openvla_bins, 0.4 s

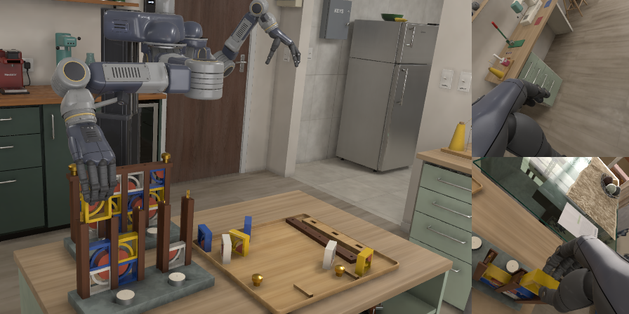R -277 71 945, -13 93 34, 63 34 -70, 15, tips 14 33 125, 22 64 124, 4 64 122, -13 78 121, -26 87 108. L 188 -383 1903, -8 96 28, -99 -10 6, 96, tips 15 12 123, 21 -106 124, 4 -106 125, -13 -107 122, -28 -104 102. Base. Camera 604, 7 -96 -28

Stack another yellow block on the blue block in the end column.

128 132 130 128 128 128 1 128 128 128 128 128 128 128 128 128 128 128 128 128 128 128 128 128 128 128 128 128 255 128 128 128 128 128 128 128 128 128 128 128 128 128 128 128 128 128 128
